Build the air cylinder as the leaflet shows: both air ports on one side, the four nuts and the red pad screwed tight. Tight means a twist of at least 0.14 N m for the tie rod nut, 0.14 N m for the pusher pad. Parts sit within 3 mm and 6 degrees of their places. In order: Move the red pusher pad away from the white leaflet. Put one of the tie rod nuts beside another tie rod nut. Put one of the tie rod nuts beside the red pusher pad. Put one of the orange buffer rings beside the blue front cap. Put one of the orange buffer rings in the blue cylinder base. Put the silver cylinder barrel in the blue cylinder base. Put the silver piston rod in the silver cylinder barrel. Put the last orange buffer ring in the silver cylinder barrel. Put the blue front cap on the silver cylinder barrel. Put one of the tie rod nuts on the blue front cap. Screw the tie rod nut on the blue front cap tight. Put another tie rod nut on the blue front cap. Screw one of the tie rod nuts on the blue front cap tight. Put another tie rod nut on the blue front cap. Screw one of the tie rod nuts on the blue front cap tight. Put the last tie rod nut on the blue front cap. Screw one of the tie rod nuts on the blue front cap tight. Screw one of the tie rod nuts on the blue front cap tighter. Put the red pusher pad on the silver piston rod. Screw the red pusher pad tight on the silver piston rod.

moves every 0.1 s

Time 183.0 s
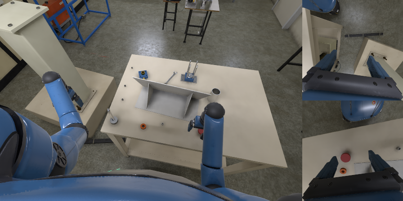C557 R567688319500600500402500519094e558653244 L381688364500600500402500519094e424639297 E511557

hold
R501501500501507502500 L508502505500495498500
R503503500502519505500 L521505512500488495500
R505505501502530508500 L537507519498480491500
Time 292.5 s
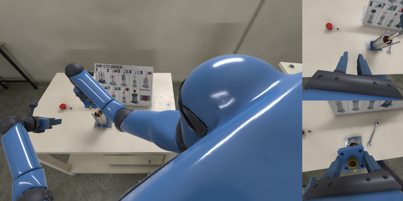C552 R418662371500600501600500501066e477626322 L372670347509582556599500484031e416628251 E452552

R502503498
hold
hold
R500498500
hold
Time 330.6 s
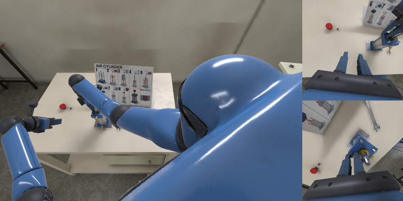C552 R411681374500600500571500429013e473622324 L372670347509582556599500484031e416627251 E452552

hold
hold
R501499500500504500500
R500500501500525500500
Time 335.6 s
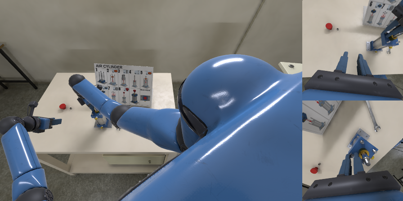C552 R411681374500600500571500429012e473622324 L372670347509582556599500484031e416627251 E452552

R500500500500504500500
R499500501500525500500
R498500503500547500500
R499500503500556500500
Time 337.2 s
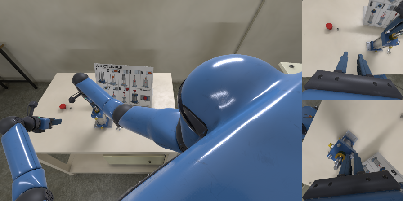C552 R414681377500600500427500568012e475622326 L372670347509582556599500484031e416627251 E452552

hold
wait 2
R501500500500500500514
R501500500500500500506
hold
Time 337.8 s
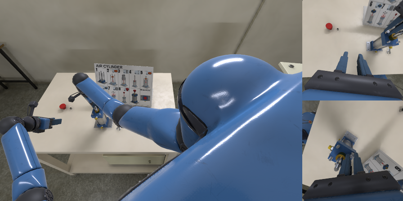C552 R414681377500600500430500571017e475623326 L372670347509582556599500484031e416627251 E452552

hold
hold
hold
R503498503500493500500
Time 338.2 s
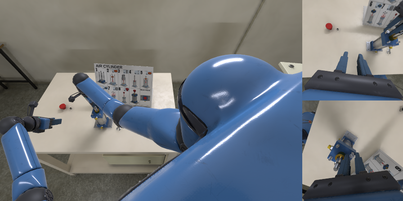C552 R414681378500600500429500570018e475623325 L372670347509582556599500484031e416627251 E452552

R505499509500481500500
R503499512500466500500
R496500510500452500500
R490500507500444500500
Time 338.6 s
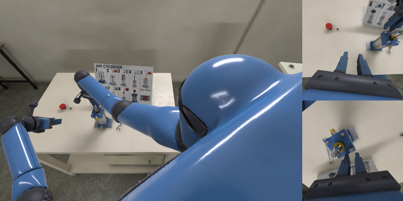C552 R414681382500600499402500518018e474619328 L372670347509582556599500484031e416627251 E452552

R487499502500442500500
R487499497501442500500
R488499494501442500500
R490499491500442500500
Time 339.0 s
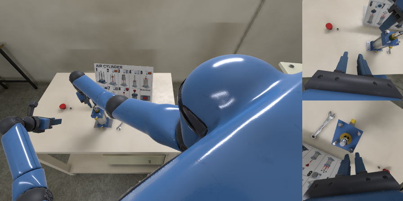C552 R408681381500600500425500434018e470613330 L372670347509582556599500484031e416628251 E452552

R491499490500442500500
R494500489500443500500
R497499488500443500500
R501500487500442500500
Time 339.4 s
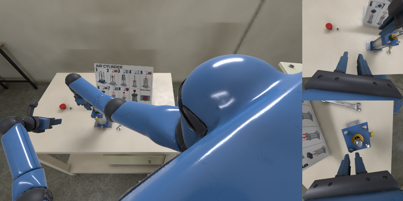C552 R406681376500600500504500400018e469614327 L372670347509582556599500484031e416627251 E452552

R506500488500442500500
R510500493499449500500
R513499500500460500500
R511499503500475500500
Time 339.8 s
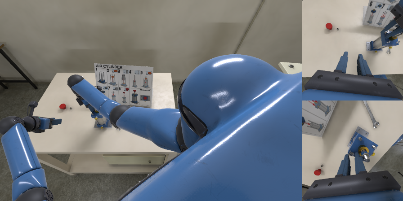C552 R410680374500600500567500426018e473621324 L372670347509582556599500484031e416627252 E452552

R505500502500490500500
R504500502500498499500
hold
hold
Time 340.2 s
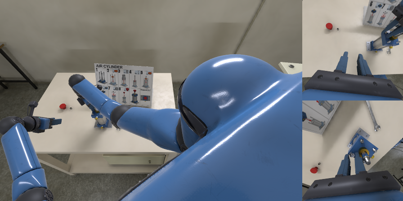C552 R411680374500600500571500429018e474622324 L372670347509582556599500484031e416627251 E452552

R502500500500500500482
hold
hold
hold
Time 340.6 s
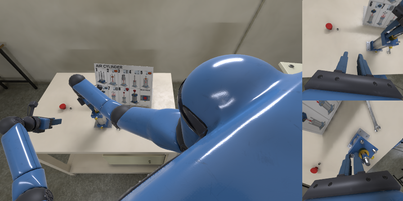C552 R411681374500600500571500430012e474622324 L372670347509582556599500484031e416627251 E452552

hold
hold
R500500500500514499500
R499500502500538499500
R499500503500553500500
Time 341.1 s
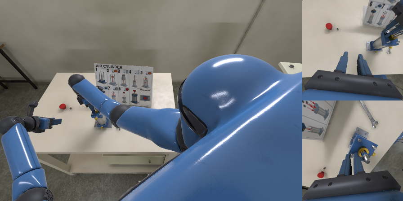C552 R411681375500600500549500413012e473621325 L372670347509582556599500484031e416627251 E452552

R500500503500557500500
R501500504500558500500
R502500504500558500500
R502500504500558500500
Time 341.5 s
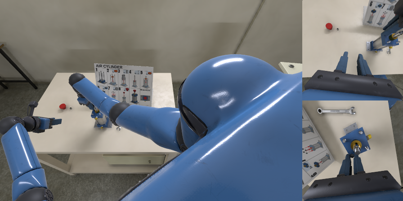C552 R411681377500600500463500407012e472620326 L372670347509582556599500484031e416627251 E452552

R503500503500558500500
R504500503500559500500
R505500502500558500500
R505501501500558500500
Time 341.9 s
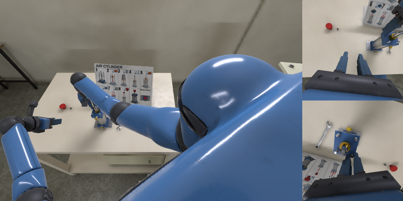C552 R412681378500600500408500460012e473620326 L372670347509582556599500484031e416627251 E452552

R505501500500558500500
R505501499500558500500
R505501498500558500500
R504501498500545500500
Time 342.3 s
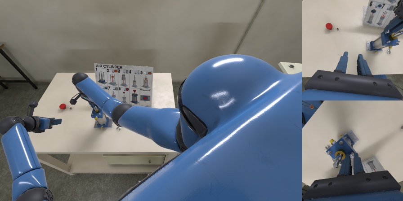C552 R414681378500600500418500557012e475622326 L372670347509582556599500484031e416627251 E452552

R502501499500521500500
hold
hold
R501501500500499500515
R501501500500499500506
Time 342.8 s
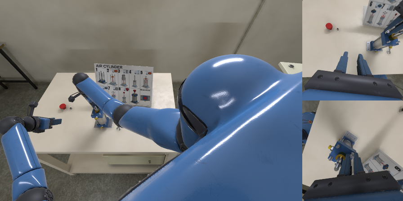C552 R414681378500600500430500571012e475623326 L372670347509582556599500484031e416627252 E452552

hold
hold
R502500500500498499500
R504498506500487500500
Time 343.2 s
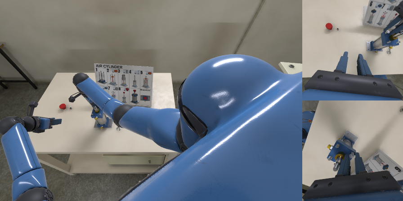C552 R414681378500600500427500568018e475623325 L372670347509582556599500484031e416627251 E452552

R505498511500474500500
R499499511500459500500
R492500508500447500500
R488499504500443500500
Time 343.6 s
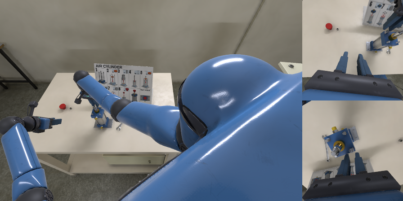C552 R413681382500600500400500507018e473618329 L372670347509582556599500484031e415627251 E452552

R486499500500442500500
R487499496500442501500
R489499493500442501500
R491499490501442500500
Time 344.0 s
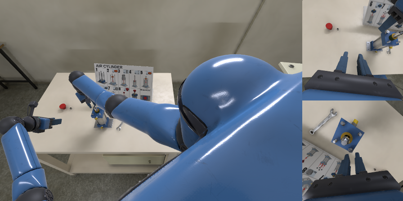C552 R408681380500600500432500427018e469612330 L372670347509582556599500484031e416627251 E452552

R494499489501442500500
R496500488500442500500
R498500487500442500500
R503500487500442500500
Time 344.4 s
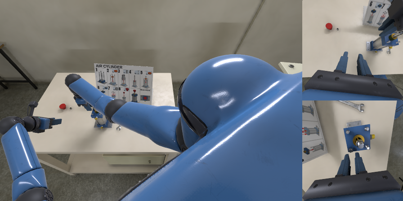C552 R406681375500600500515500401018e469615326 L372670347509582556599500484031e416627251 E452552

R508500490500444500500
R513500498500454500500
R515500505500467500500
R510500505500483500500
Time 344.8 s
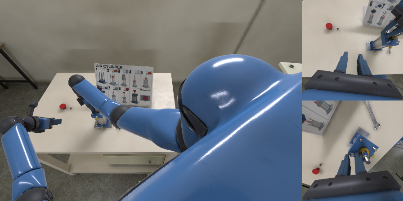C552 R411681375499600500569501428018e473622324 L372670347509582556599500484031e416627252 E452552

R505500503500495499500
R502500500
hold
R501500499500500500482
hold
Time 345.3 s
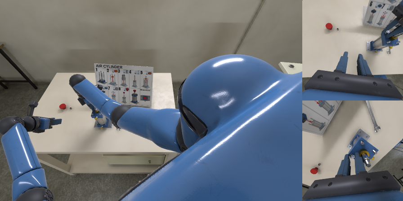C552 R412681375500600500571500429018e474622324 L372670347509582556599500484031e416627251 E452552

hold
hold
hold
hold
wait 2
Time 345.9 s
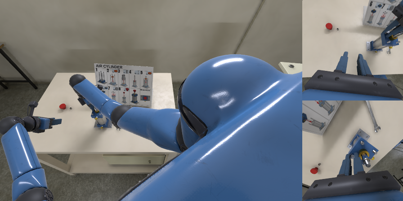C552 R412681375500600500571500430012e474622324 L372670347509582556599500484031e416627251 E452552

R500500500500523500500
R500500502500545500500
R500500502499551500500
R500500502499552500500
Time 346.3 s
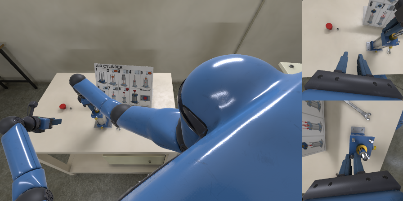C552 R411681376500600500516500401012e473621325 L372670347509582556599500484031e416628251 E452552

R501500503500552500500
R501500503500552500500
R502500503500552500500
R502500502500552500500
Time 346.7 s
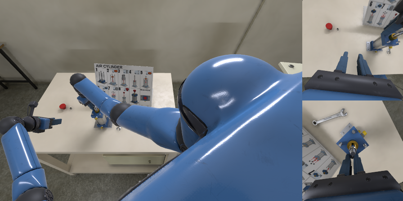C552 R411681377500600500440500420012e473620326 L372670347509582556599500484031e416627252 E452552

R503500502500552500500
R503500501500552500500
R503500501500552500500
R503500500500551500500
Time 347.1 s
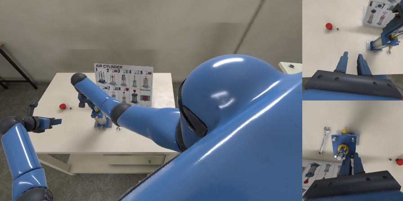C552 R412681377500600500401500488012e474621326 L372670347509582556599500484031e416627251 E452552

R503500500500551500500
R504500499500552500500
R503500499500552500500
R503500498500549500500
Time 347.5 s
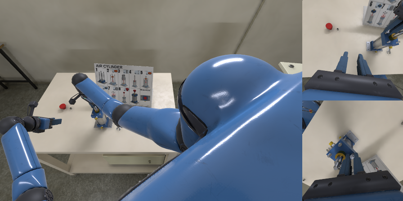C552 R413681377500600500416500554012e475622325 L372670347509582556599500484031e416627251 E452552

R502500498500539500500
R502500499500528500500
R502500499500524500500
R501500499500522500500
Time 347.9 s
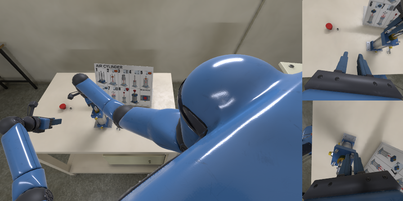C552 R414681377500600500455500589013e475623325 L372670347509582556599500484031e416627251 E452552

R501500499500513500500
R501500499500505500500
hold
hold
R500500500500501500514
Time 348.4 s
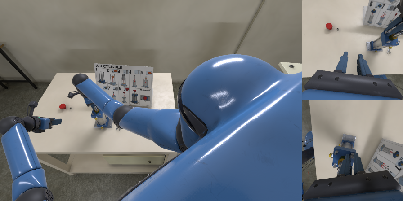C552 R414681376500600500462500593013e476623325 L372670347509582556599500484031e416627251 E452552

R500500500500501500505
hold
hold
hold
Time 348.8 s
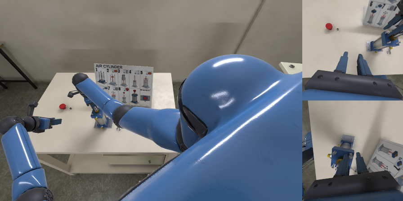C552 R414681377500600500462500593024e476623324 L372671347509582556599500484031e416627251 E452552

hold
hold
R501500498
hold
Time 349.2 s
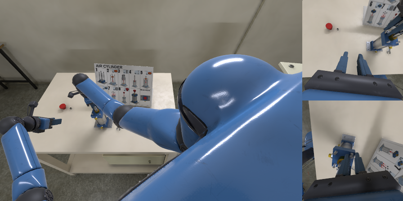C552 R414681377500600500462500593017e475623325 L372670347509582556599500484031e416627251 E452552

hold
hold
R499485501500501500517
R501471505500504500500
